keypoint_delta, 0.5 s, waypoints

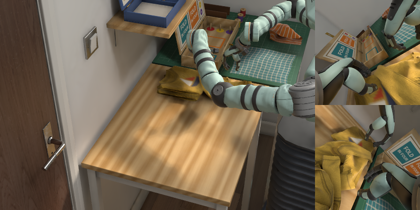R 303 1191 1798, 16 99 -6, -85 17 50, 30, tips 13 18 105, 18 60 105, 4 60 105. L 156 1166 1793, 0 100 0, -4 0 -100, 28, tips 13 -19 105, 17 -60 106, 3 -60 105. Base. Camera 1268, -1 61 79, 100 1 0

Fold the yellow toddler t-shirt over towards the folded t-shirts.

R519561492463511514460495512t500500500i500500500m500500500 L516538512501500493494500502t500500500i500500500m500500500 B500500500
